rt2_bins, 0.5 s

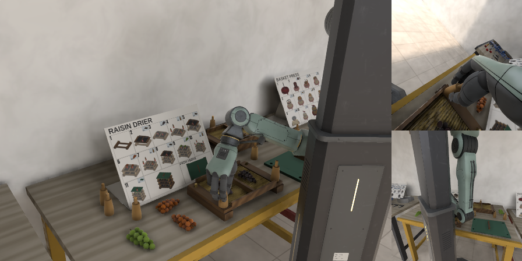R -35 365 91, 0 0 -100, -87 50 0, 23, tips 19 31 149, 30 73 150, 8 75 150, -13 52 67. Base. Camera -1058 465 782, 91 0 -41, 0 -100 1

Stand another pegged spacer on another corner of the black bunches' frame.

0 128 128 142 128 128 127 165 128 122 128 128 137 128 128 137 128 128 125 135 128 128 128
